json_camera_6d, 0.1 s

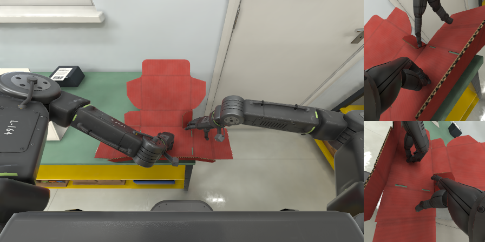R 93 65 569, 18 66 73, -83 -30 47, 81, tips 15 25 105, 23 120 82, -5 125 89, -16 122 81, -32 104 71. L -52 113 575, 0 58 82, -31 78 -55, 0, tips 12 -42 102, 18 -37 104, 5 -41 104, -10 -42 102, -23 -44 92. Base. Head 0 54. Camera 1306, 0 -58 -81
{"right": {"position": [0.093, 0.065, 0.569], "rotation": [-0.529, 0.690, -0.495, -0.831, -0.300, 0.469], "gripper": 0.081, "thumb": [0.015, 0.025, 0.105], "index": [0.023, 0.120, 0.082], "middle": [-0.005, 0.125, 0.089], "ring": [-0.016, 0.122, 0.081], "little": [-0.032, 0.104, 0.071]}, "left": {"position": [-0.052, 0.113, 0.575], "rotation": [0.950, 0.254, -0.179, -0.311, 0.778, -0.546], "gripper": 0.000, "thumb": [0.012, -0.042, 0.102], "index": [0.018, -0.037, 0.104], "middle": [0.005, -0.041, 0.104], "ring": [-0.010, -0.042, 0.102], "little": [-0.023, -0.044, 0.092]}, "base": [0.000, 0.000, 0.000], "head": [-0.001, 0.949]}

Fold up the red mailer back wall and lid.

{"right": {"position": [0.093, 0.064, 0.569], "rotation": [-0.529, 0.689, -0.495, -0.830, -0.300, 0.470], "gripper": 0.081, "thumb": [0.015, 0.024, 0.105], "index": [0.023, 0.120, 0.081], "middle": [0.005, 0.136, 0.076], "ring": [-0.015, 0.122, 0.082], "little": [-0.032, 0.104, 0.071]}, "left": {"position": [-0.053, 0.118, 0.581], "rotation": [0.951, 0.252, -0.178, -0.309, 0.775, -0.552], "gripper": 0.000, "thumb": [0.018, -0.070, 0.082], "index": [0.016, -0.021, 0.094], "middle": [0.005, -0.032, 0.099], "ring": [-0.010, -0.042, 0.102], "little": [-0.023, -0.044, 0.092]}, "base": [0.000, 0.000, 0.000], "head": [-0.003, 0.948]}
